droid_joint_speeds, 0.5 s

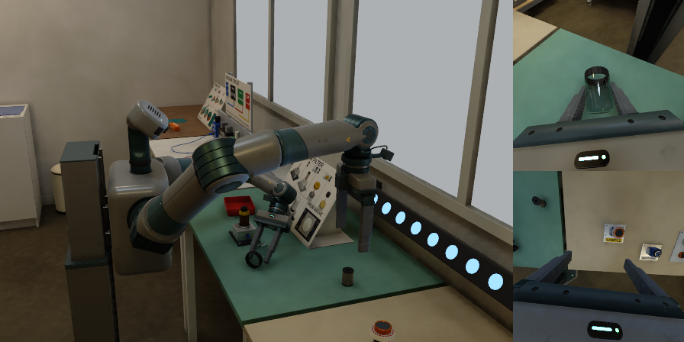R joints -21 133 28 86 129 -93 15, 540 -480 338, 0 0 -100, 0 -100 0, 128. L joints 80 38 -89 109 -56 69 -72, 435 40 25, -50 -51 -70, -71 70 0, 56. Torso joints 554. Base. Camera 39 -1575 890, 22 92 -31, 97 -23 0

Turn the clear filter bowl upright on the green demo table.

[0.00, 0.01, 0.00, -0.01, 0.01, -0.01, -0.01, 0.00, 0.47, -0.17, -0.20, 0.33, -0.49, 0.05, 0.67, 0.64, -0.006, 0.000, 0.000, 0.000]
